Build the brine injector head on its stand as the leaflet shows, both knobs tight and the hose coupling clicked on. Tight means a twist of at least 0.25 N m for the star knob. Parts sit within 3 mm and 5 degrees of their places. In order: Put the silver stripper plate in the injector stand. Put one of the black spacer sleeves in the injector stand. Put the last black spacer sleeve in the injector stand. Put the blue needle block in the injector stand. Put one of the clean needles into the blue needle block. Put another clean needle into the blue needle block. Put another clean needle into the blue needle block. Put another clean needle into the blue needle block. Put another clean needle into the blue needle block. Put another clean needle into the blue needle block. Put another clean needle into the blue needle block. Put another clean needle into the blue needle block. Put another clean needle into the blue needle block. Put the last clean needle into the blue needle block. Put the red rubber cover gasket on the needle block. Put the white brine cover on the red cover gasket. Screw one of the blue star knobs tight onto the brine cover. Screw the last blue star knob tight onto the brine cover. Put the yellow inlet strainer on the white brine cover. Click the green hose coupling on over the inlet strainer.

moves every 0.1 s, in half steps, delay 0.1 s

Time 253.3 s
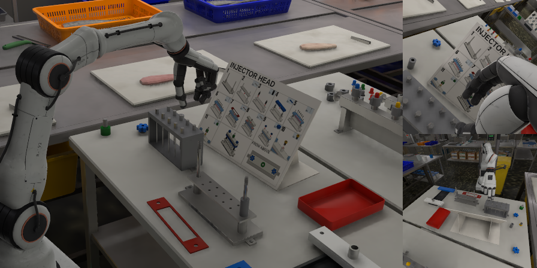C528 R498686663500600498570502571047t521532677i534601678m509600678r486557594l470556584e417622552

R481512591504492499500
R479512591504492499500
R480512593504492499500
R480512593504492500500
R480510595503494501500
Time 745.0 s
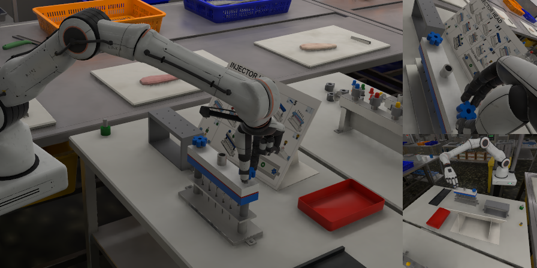C528 R535690564500600501526500596032t522540677i534592678m508593678r486561579l469560572e438603566

R496496500499518498500
R497496499499512498500
hold
hold
Rt501512497m500494498
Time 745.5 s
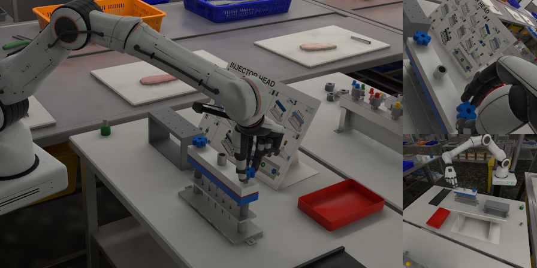C528 R535689564500600500540500592032t522540677i534592678m508593678r486561579l469560572e434599567

Rt501509498i498493498m500495498
hold
R496500500
Rt500511497
R498504501
R498506501t500512497m500494498
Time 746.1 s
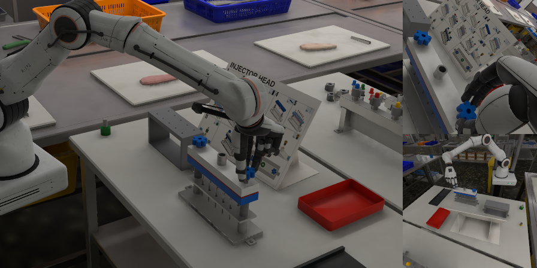C528 R535690564501600500540499592032t522539677i534592678m508593678r486561579l469560572e433599567

R498506501t500514497i499492498m500493498
R498504501t500510498i499494499m500495499
R496506501
R496506501
Rt500511497i499493498m500494498
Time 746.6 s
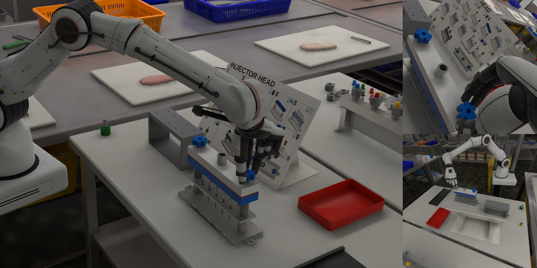C528 R535691564501600500540499592032t522539677i534592678m508593678r486561579l469560572e434599567

R498506501t500513497i499492498
Rt500515496m500493497
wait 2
R498506501498506501500
R498506501498514501500
R498506501498524501500
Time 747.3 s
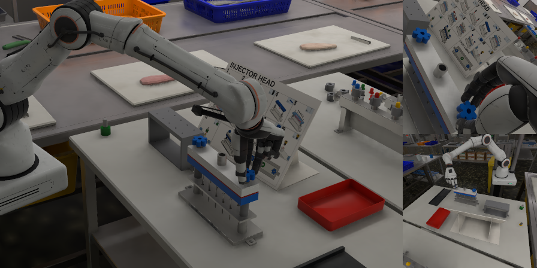C528 R535692564500600500543500590031t522539676i534592678m508592677r486561579l469560572e434599567

R497506499498534501500
R497506499499536498500
R497504499499536498500
R499504498497538499500
R499504498497538499500
